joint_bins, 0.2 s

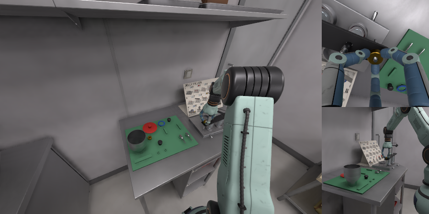R joints 46 27 91 7 57 -127, 366 -377 132, 0 0 -100, 22 98 0, 23, tips 0 -20 145, 17 9 145, -17 10 146. Torso joints 280. Base. Camera 49 167 665, 70 -39 -60, -49 -87 0

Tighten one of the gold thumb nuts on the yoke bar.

128 128 128 128 128 131 14 128 128 128 128 128 128 128 128 128 128 128 128 128
